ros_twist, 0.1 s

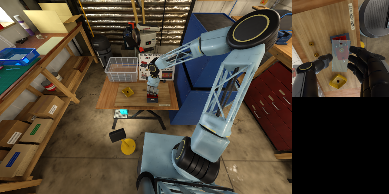R 597 207 156, 0 0 -100, -99 16 0, 47, tips 0 -36 176, 30 34 178, 0 34 178, -30 34 178. Camera 12 211 871, 57 6 -82, 11 -99 0

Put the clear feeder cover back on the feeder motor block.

twist: {linear: {x: -0.015, y: 0.000, z: -0.051}, angular: {x: -0.01, y: 0.04, z: 0.67}}
gripper: {position: 0.031}
thumb: {thumb_x: 0.000, thumb_y: 0.000, thumb_z: 0.000}
index: {index_x: 0.000, index_y: 0.000, index_z: 0.000}
middle: {middle_x: 0.000, middle_y: 0.000, middle_z: 0.000}
ring: {ring_x: 0.000, ring_y: 0.000, ring_z: 0.000}
